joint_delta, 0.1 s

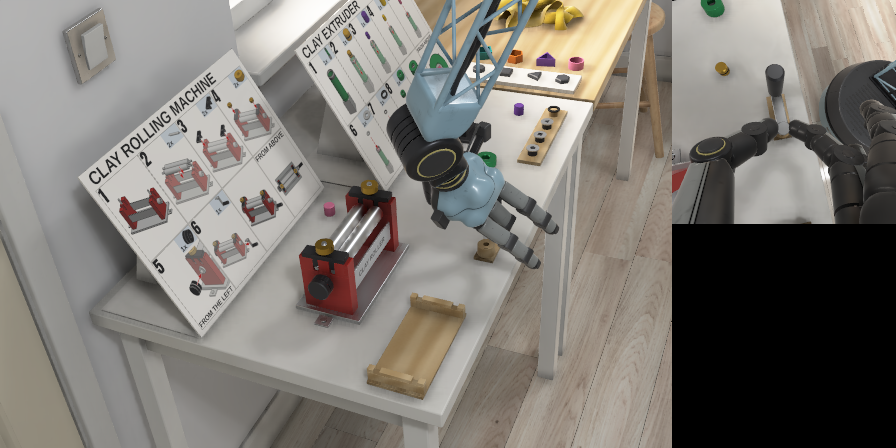R joints -4 49 -15 111 -26 42 -127, 567 -211 73, -34 -43 -83, -78 63 0, 9, tips 0 -18 175, 30 96 176, 0 14 178, -30 95 176. Torso joints 529. Base. Camera 706 915 917, 7 -80 -59, -100 -1 -9

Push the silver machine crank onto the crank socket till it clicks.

R500491500502499507498491t500518492i500500500m500470484r500500500 B500500500
